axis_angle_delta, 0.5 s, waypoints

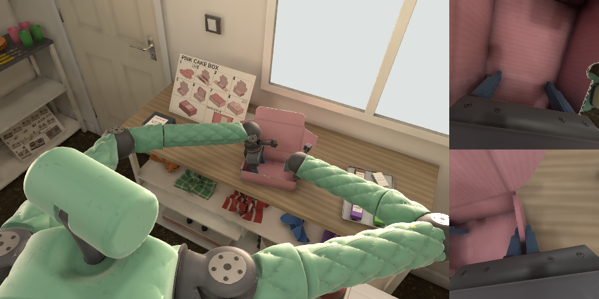R 759 -478 43, 57 -11 -81, -19 -98 0, 9. L 776 -318 17, -5 -25 -97, -98 18 0, 90. Base. Camera -230 -281 1136, 70 8 -71, 10 -99 -1

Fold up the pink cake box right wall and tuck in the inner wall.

right position: -0.1 0.1 -2.4; rotation: 0.53 0.85 0.01 0.6; gripper: 0.7
left position: -0.1 -0.1 -1.1; rotation: -0.93 0.36 -0.04 0.3; gripper: 9.0
base: 0.0 0.0 0.0
